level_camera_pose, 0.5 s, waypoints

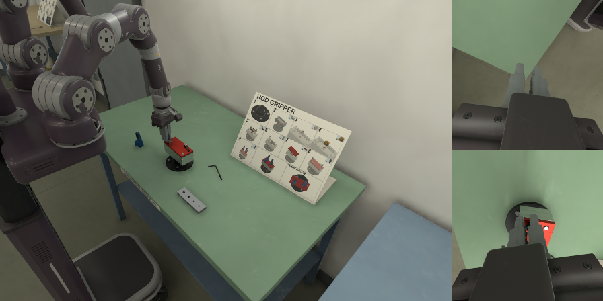R -230 695 966, 0 100 -1, 46 1 89, 9. L -544 522 1169, 1 100 -1, -45 -1 -89, 13. Base. Camera 1602, 2 62 79, 100 -3 0
R442674492500600499546501589009 L364631542501600499455499411013 B500500500

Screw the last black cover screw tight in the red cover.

R444674493500600499600500492000 L364631542500600499454499411013 B500500501
